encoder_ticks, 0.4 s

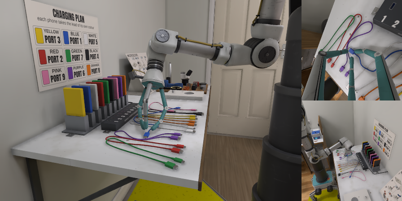R joints 1 9 -19 104 36 -92 114, 419 -37 31, -1 48 -88, 1 -88 -48, 24, tips 0 -20 199, 16 9 199, -15 8 200. Torso joints 521. Base. Camera 214 562 286, 30 -92 -25, -95 -30 -2
2063,2145,1831,3235,2452,1005,3341,24,0,-20,199,16,9,199,-15,8,200,521,0,0,2048

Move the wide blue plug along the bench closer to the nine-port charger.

2109,2102,1673,3217,2207,917,3479,23,0,-20,200,16,9,200,-15,8,200,521,0,0,2048
